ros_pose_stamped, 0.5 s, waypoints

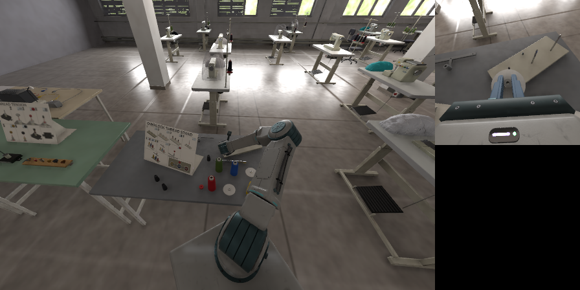R 632 -300 133, 60 -48 -64, -63 -78 -1, 17. Base. Head -27 44. Camera -4 113 867, 64 -33 -70, -46 -89 0
pose: {position: {x: 0.6318, y: -0.3001, z: 0.1325}, orientation: {x: 0.854, y: -0.305, z: 0.398, w: 0.139}}
gripper: {position: 0.0165}
base: {forward: 0.0000, left: 0.0000, turn_left: 0.000}
head: {pan: -0.473, tilt: 0.770}

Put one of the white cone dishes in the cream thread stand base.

pose: {position: {x: 0.6708, y: -0.3368, z: 0.1224}, orientation: {x: 0.854, y: -0.305, z: 0.398, w: 0.138}}
gripper: {position: 0.0003}
head: {pan: -0.472, tilt: 0.770}
